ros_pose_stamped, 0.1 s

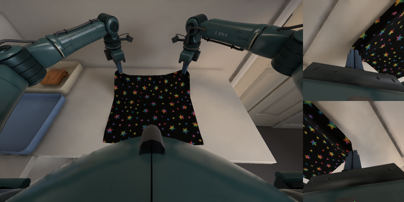R 593 -169 885, 3 -2 -100, 85 -52 3, 2. L 599 164 886, 3 2 -100, -87 -50 -3, 2. Base. Head 0 52. Camera 105 0 1251, 62 0 -78, 0 -100 0
right_pose: {position: {x: 0.5934, y: -0.1693, z: 0.8849}, orientation: {x: 0.873, y: 0.488, z: 0.007, w: 0.013}}
right_gripper: {position: 0.0018}
left_pose: {position: {x: 0.5990, y: 0.1644, z: 0.8863}, orientation: {x: -0.865, y: 0.501, z: -0.009, w: 0.014}}
left_gripper: {position: 0.0018}
base: {forward: 0.0000, left: 0.0000, turn_left: 0.000}
head: {pan: 0.001, tilt: 0.900}

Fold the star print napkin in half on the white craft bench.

right_pose: {position: {x: 0.5772, y: -0.1702, z: 0.9009}, orientation: {x: 0.851, y: 0.525, z: 0.010, w: 0.019}}
right_gripper: {position: 0.0015}
left_pose: {position: {x: 0.5828, y: 0.1643, z: 0.9023}, orientation: {x: -0.840, y: 0.542, z: -0.015, w: 0.022}}
left_gripper: {position: 0.0034}
base: {forward: -0.0001, left: 0.0000, turn_left: 0.000}
head: {pan: 0.003, tilt: 0.898}
